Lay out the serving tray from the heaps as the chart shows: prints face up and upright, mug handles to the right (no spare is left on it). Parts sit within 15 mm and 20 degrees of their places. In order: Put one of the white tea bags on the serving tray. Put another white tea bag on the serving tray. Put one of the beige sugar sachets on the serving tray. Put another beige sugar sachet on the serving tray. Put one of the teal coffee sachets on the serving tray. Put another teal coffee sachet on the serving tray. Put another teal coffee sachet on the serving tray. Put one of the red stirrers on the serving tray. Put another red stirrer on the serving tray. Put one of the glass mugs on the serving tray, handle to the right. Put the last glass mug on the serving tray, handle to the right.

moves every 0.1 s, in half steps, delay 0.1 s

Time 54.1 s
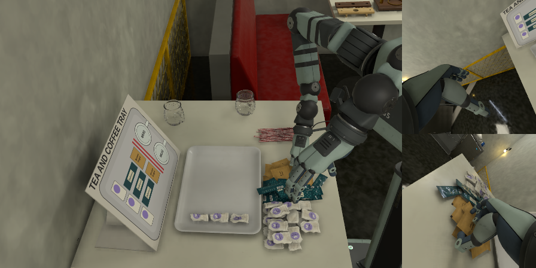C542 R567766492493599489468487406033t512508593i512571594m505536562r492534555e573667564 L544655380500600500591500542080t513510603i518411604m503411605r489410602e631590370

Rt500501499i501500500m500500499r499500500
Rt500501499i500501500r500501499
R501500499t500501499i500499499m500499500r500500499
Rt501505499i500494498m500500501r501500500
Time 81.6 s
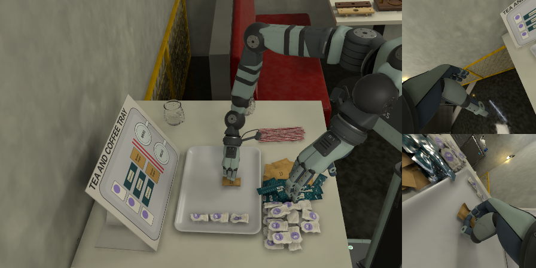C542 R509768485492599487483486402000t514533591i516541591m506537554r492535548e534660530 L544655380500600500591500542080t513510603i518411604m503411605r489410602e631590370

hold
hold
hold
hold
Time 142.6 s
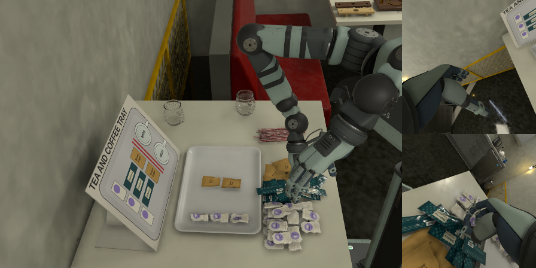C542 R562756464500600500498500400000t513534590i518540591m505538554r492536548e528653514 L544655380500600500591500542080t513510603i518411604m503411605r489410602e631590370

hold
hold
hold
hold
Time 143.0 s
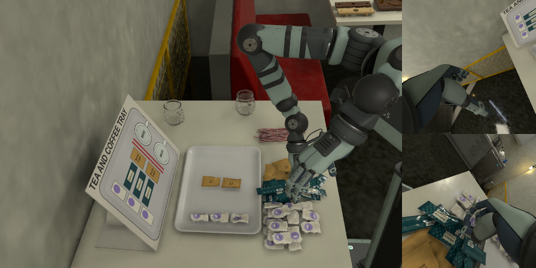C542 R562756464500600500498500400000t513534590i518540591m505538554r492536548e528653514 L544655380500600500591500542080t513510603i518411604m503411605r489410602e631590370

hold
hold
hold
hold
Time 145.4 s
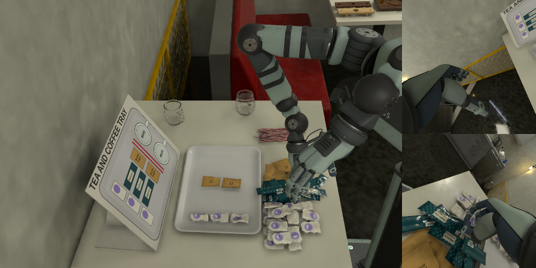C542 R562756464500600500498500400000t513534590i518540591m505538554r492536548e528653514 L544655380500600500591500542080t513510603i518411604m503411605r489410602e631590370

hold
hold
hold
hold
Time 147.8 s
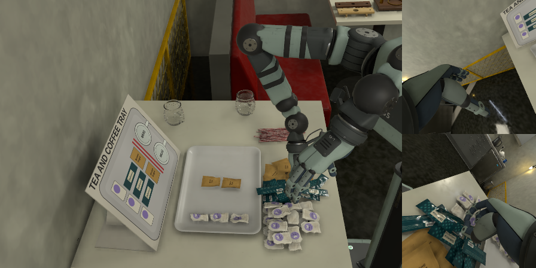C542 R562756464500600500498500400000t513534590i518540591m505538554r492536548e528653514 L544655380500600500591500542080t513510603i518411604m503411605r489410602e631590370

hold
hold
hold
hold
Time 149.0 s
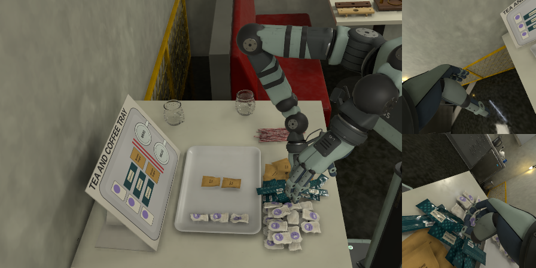C542 R562756464500600500498500400000t513534590i518540591m505538554r492536548e528653514 L544655380500600500591500542080t513510603i518411604m503411605r489410602e631590370

hold
hold
hold
hold
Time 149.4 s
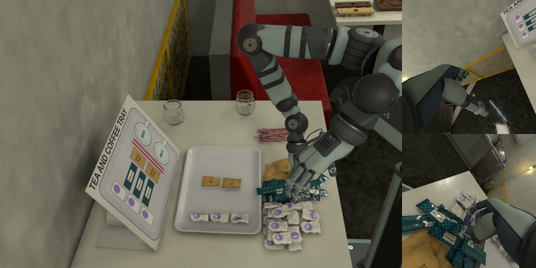C542 R562756464500600500498500400000t513534590i518540591m505538554r492536548e528653514 L544655380500600500591500542080t513510603i518411604m503411605r489410602e631590370

hold
hold
hold
hold
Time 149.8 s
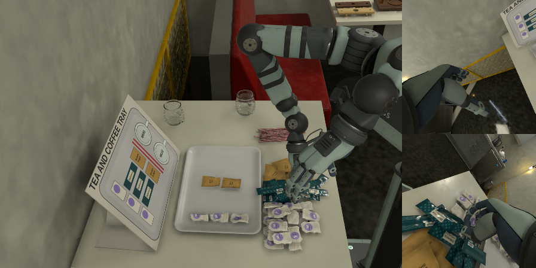C542 R562756464500600500498500400000t513534590i518540591m505538554r492536548e528653514 L544655380500600500591500542080t513510603i518411604m503411605r489410602e631590370

hold
hold
hold
hold
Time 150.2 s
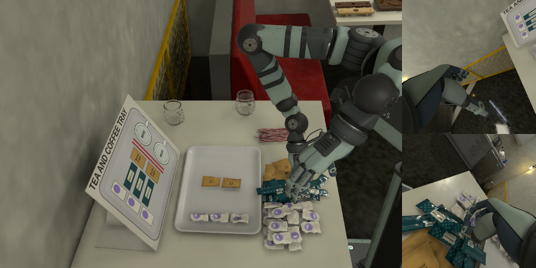C542 R562756464500600500498500400000t513534590i518540591m505538554r492536548e528653514 L544655380500600500591500542080t513510603i518411604m503411605r489410602e631590370

hold
hold
hold
hold
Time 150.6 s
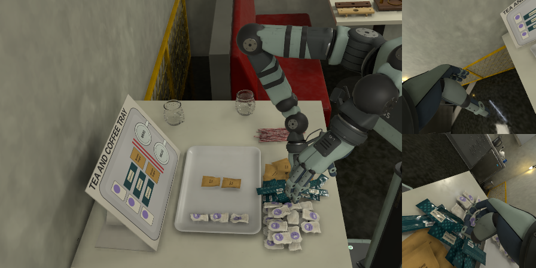C542 R562756464500600500498500400000t513534590i518540591m505538554r492536548e528653514 L544655380500600500591500542080t513510603i518411604m503411605r489410602e631590370

hold
hold
hold
hold
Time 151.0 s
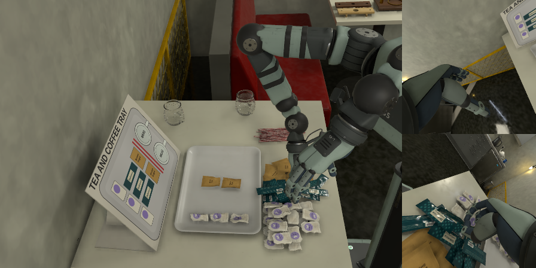C542 R562756464500600500498500400000t513534590i518540591m505538554r492536548e528653514 L544655380500600500591500542080t513510603i518411604m503411605r489410602e631590370

hold
hold
hold
hold
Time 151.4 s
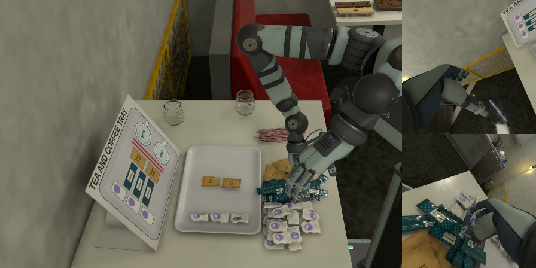C542 R562756464500600500498500400000t513534590i518540591m505538554r492536548e528653514 L544655380500600500591500542080t513510603i518411604m503411605r489410602e631590370

hold
hold
hold
hold
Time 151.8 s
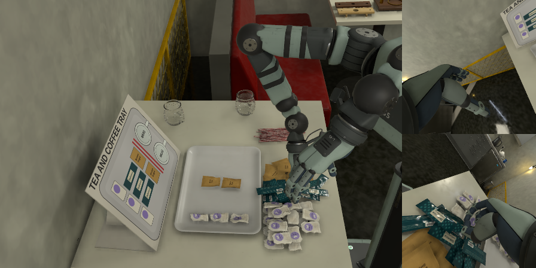C542 R562756464500600500498500400000t513534590i518540591m505538554r492536548e528653514 L544655380500600500591500542080t513510603i518411604m503411605r489410602e631590370

hold
hold
R489494500499510501500
R474488502497520503500
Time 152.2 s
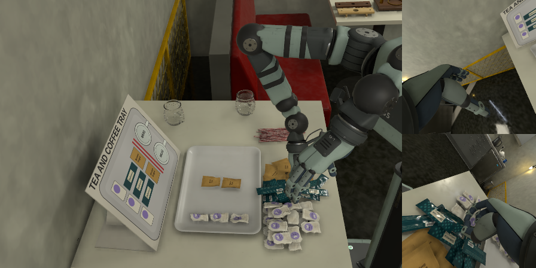C542 R562756464500600500498500400000t513534590i518540591m505538554r492536548e528653514 L544655380500600500591500542080t513510603i518411604m503411605r489410602e631590370

R465484503494528506500
R458484502493534507500
R455488502493536507500
R453492500493536507500
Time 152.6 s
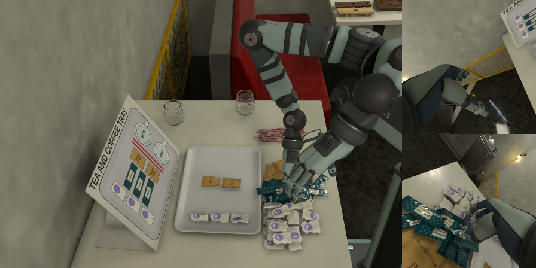C542 R554753464496600497478496402000t513534590i518540591m505538554r492536548e530652520 L544655380500600500591500542080t513510603i518411604m503411605r489410602e631590370

R453496500493534507500
R455498502493534507500
R455502502493536507500
R455502502493536507500
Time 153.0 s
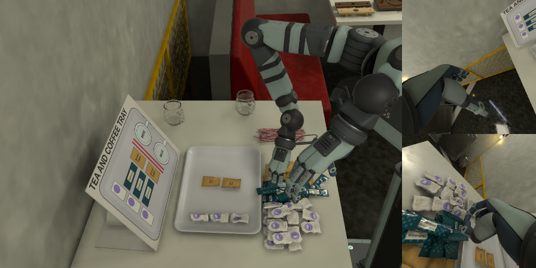C542 R543752464490599493454489412000t513534590i518540591m505538554r492536548e532655526 L544655380500600500591500542080t513510603i518411604m503411605r489410602e631590370

R455502502493536507500
R455500502493536507500
R455500502493534507500
R453500500493534507500
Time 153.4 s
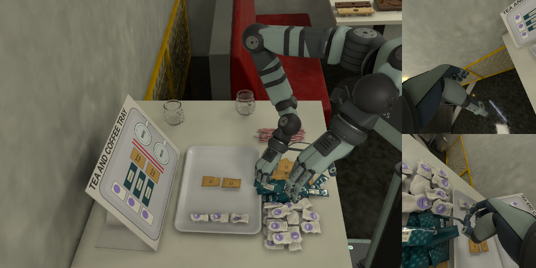C542 R533753465484598491432482429000t513534590i518540591m505538554r492536548e533660527 L544655380500600500591500542080t513510603i518411604m503411605r489410602e631590370

R455500499493536507500
R455500499493536507500e499526490
R456500500493536507500
R456500500493536507500
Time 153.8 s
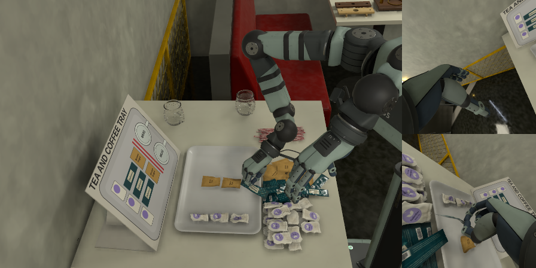C542 R522753465477597491417475450000t513534590i518540591m505538554r492536548e533665526 L544655380500600500591500542080t513510603i518411604m503411605r489410602e631590370

R456500500493534507500
R456500500493534507500
R455500499493536507500
R455500499493536507500
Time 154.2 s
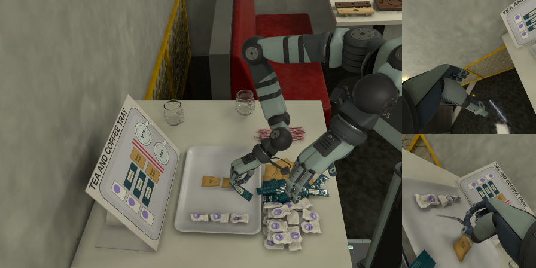C542 R511753466470595493408469475000t513534590i518540591m505538554r492536548e532669523 L544655380500600500591500542080t513510603i518411604m503411605r489410602e631590370

R455500502493534507500
R455500502493534507500
R453500500493536507500
R455500502493536507500
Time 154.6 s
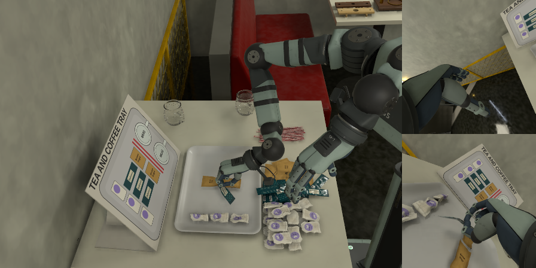C542 R500754466464593496407464502000t513534590i518540591m505538554r492536548e535676525 L544655380500600500591500542080t513510603i518411604m503411605r489410602e631590370

R459502500493536507500
R462506498493534507500
R468514498494526506500
R475522499497518503500
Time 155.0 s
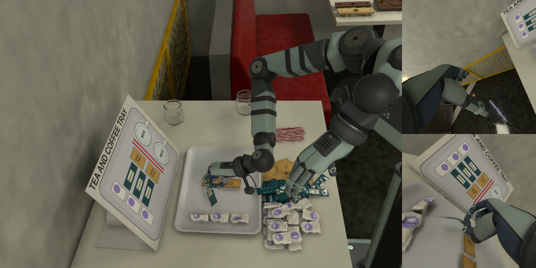C542 R490755466459591502413460529000t513534590i518540591m505538554r492536548e538687523 L544655380500600500591500542080t513510603i518411604m503411605r489410602e631590370

R486526500
R496528501
R500518500
R503506500499500501500
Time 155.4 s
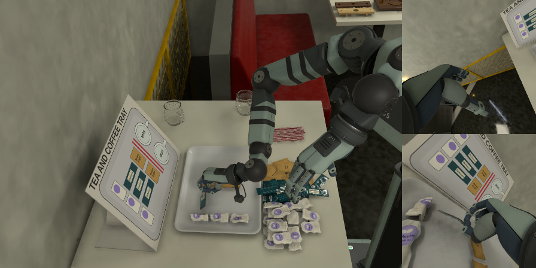C542 R486761466459591504416460536000t513534590i518540591m505538554r492536548e540693519 L544655380500600500591500542080t513510603i518411604m503411605r489410602e631590370

R504500499
hold
hold
hold
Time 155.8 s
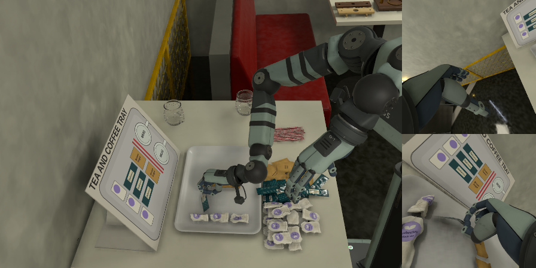C542 R486762466458591504416460537000t513534590i518540591m505538554r492536548e540693519 L544655380500600500591500542080t513510603i518411604m503411605r489410602e631590370

hold
hold
hold
hold
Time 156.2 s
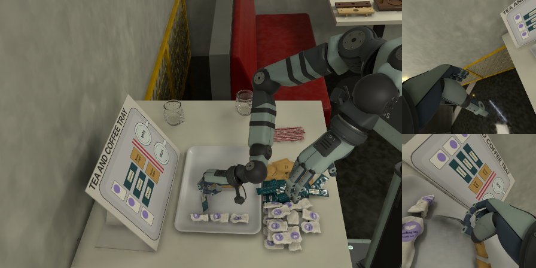C542 R486762466458591504416460537000t513534590i518540591m505538554r492536548e540693519 L544655380500600500591500542080t513510603i518411604m503411605r489410602e631590370

hold
hold
hold
hold
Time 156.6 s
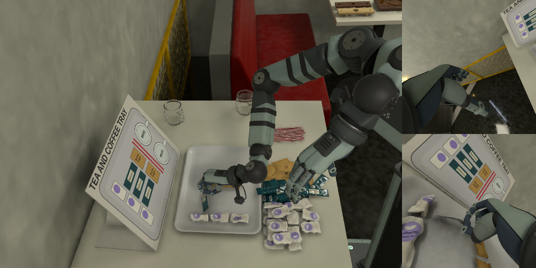C542 R486762466458591504416460537000t513534590i518540591m505538554r492536548e540693519 L544655380500600500591500542080t513510603i518411604m503411605r489410602e631590370

hold
hold
hold
hold
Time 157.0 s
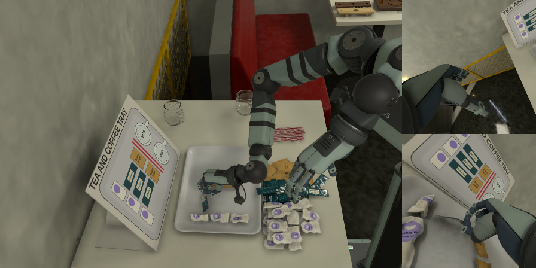C542 R486762466458591504416460537000t513534590i518540591m505538554r492536548e540693519 L544655380500600500591500542080t513510603i518411604m503411605r489410602e631590370

hold
hold
hold
hold
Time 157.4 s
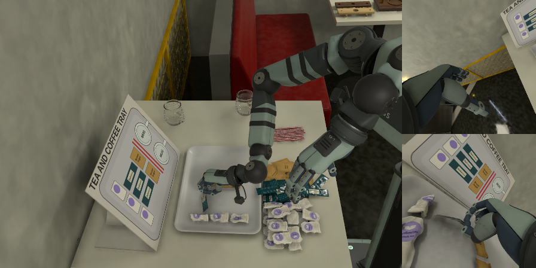C542 R486762466458591504416460537000t513534590i518540591m505538554r492536548e540693519 L544655380500600500591500542080t513510603i518411604m503411605r489410602e631590370

hold
hold
hold
hold
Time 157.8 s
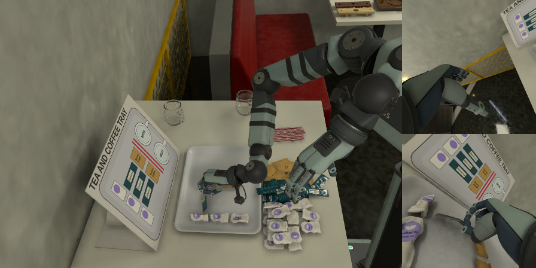C542 R486762466458591504416460537000t513534590i518540591m505538554r492536548e540693519 L544655380500600500591500542080t513510603i518411604m503411605r489410602e631590370

hold
hold
hold
hold
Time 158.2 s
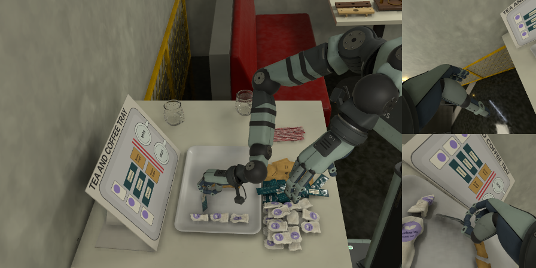C542 R486762466458591504416460537000t513534590i518540591m505538554r492536548e540693519 L544655380500600500591500542080t513510603i518411604m503411605r489410602e631590370

hold
hold
hold
hold
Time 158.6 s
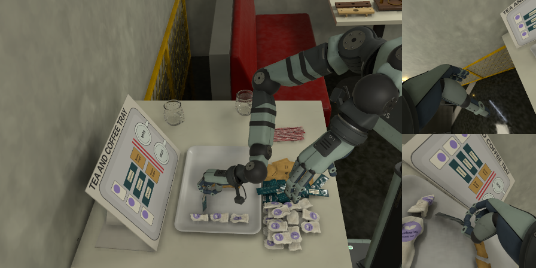C542 R486762466458591504416460537000t513534590i518540591m505538554r492536548e540693519 L544655380500600500591500542080t513510603i518411604m503411605r489410602e631590370

hold
hold
hold
hold
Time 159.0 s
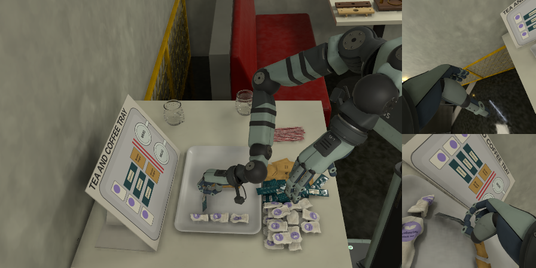C542 R486762466458591504416460537000t513534590i518540591m505538554r492536548e540693519 L544655380500600500591500542080t513510603i518411604m503411605r489410602e631590370

hold
hold
hold
hold
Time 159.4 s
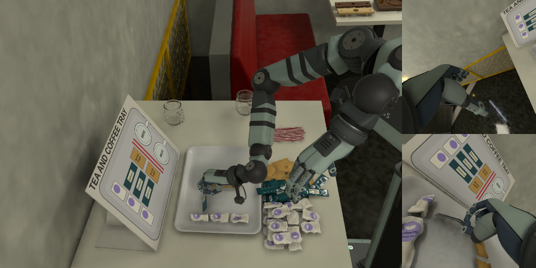C542 R486762466458591504416460537000t513534590i518540591m505538554r492536548e540693519 L544655380500600500591500542080t513510603i518411604m503411605r489410602e631590370

hold
hold
hold
hold
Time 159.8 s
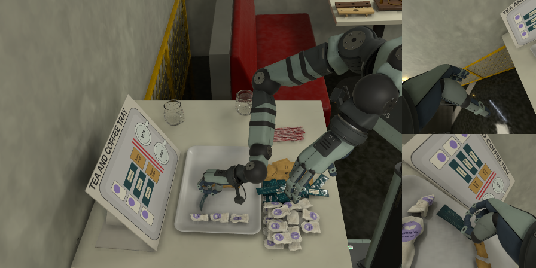C542 R486762466458591504416460537000t513534590i518540591m505538554r492536548e540693519 L544655380500600500591500542080t513510603i518411604m503411605r489410602e631590370

hold
hold
hold
hold
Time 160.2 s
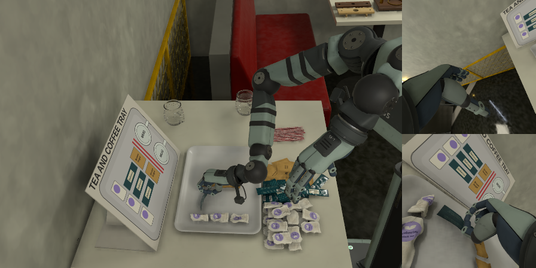C542 R486762466458591504416460537000t513534590i518540591m505538554r492536548e540693519 L544655380500600500591500542080t513510603i518411604m503411605r489410602e631590370

hold
hold
hold
hold
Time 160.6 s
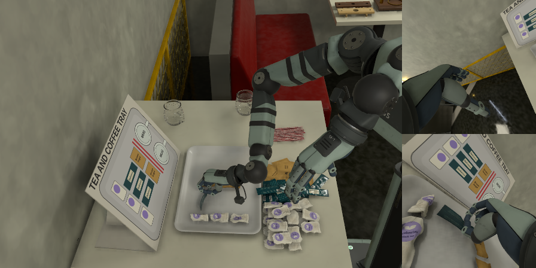C542 R486762466458591504416460537000t513534590i518540591m505538554r492536548e540693519 L544655380500600500591500542080t513510603i518411604m503411605r489410602e631590370

hold
hold
hold
hold
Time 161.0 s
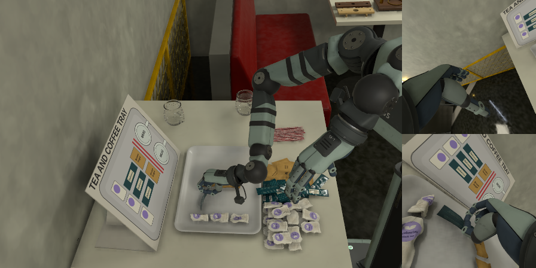C542 R486762466458591504416460537000t513534590i518540591m505538554r492536548e540693519 L544655380500600500591500542080t513510603i518411604m503411605r489410602e631590370

hold
hold
hold
hold
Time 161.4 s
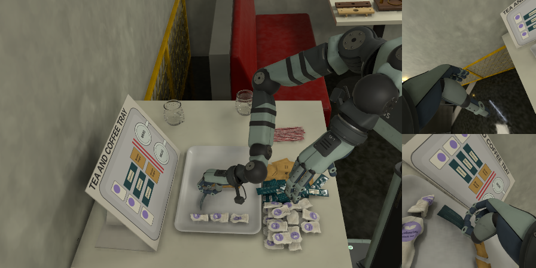C542 R486762466458591504416460537000t512534590i518540591m505538554r492536548e540693519 L544655380500600500591500542080t513510603i518411604m503411605r489410602e631590370

hold
hold
hold
hold
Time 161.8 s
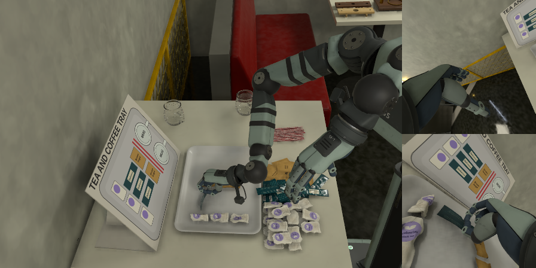C542 R486762466458591504416460537000t512534590i518540591m505538554r492536548e540693519 L544655380500600500591500542080t513510603i518411604m503411605r489410602e631590370

hold
hold
hold
Rt503503499i499500499m500500501r500499501
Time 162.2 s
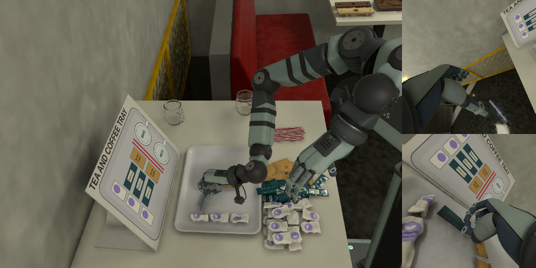C542 R486762466458591504416460537000t512534590i518540591m505538554r492536548e540693519 L544655380500600500591500542080t513510603i518411604m503411605r489410602e631590370

Rm500499502
Ri499499499m500499503r500499502
Rt503504498i500497498m500500501r500500501
Rt502504498r500501500
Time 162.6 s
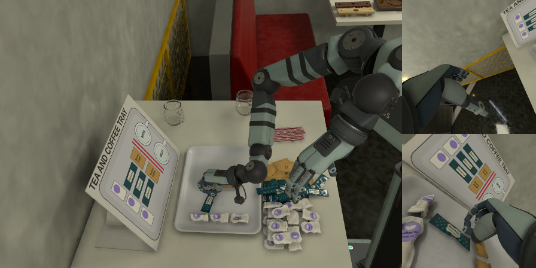C542 R486762466458591504416460537000t513534590i517541591m505537556r492535549e540693519 L544655380500600500591500542080t513510603i518411604m503411605r489410602e631590370

Rm500501498r500501499
hold
Rm500500499r500500499
hold
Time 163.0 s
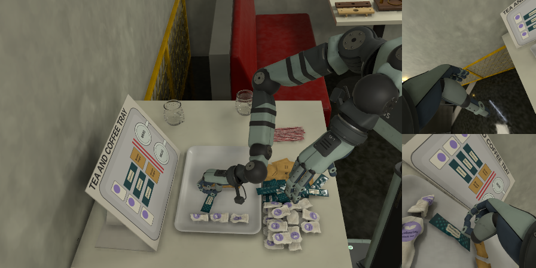C542 R486762466458591504416460537000t513534590i517541591m505538555r492536549e540693519 L544655380500600500591500542080t513510603i518411604m503411605r489410602e631590370

hold
hold
hold
hold
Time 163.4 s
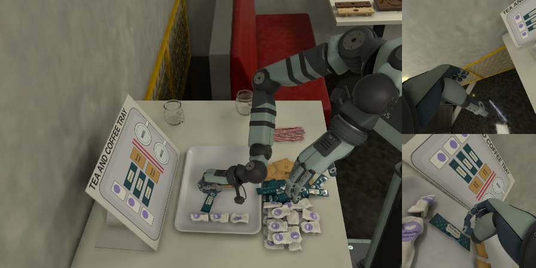C542 R486762466458591504416460537000t513534590i517541591m505538554r492536548e540693519 L544655380500600500591500542080t513510603i518411604m503411605r489410602e631590370

hold
hold
hold
hold
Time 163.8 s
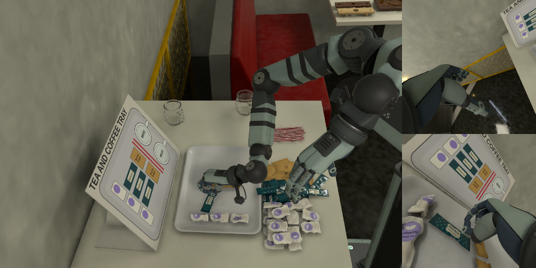C542 R486762466458591504416460537000t513534590i517541591m505538555r492536548e540693519 L544655380500600500591500542080t513510603i518411604m503411605r489410602e631590370

hold
hold
hold
hold
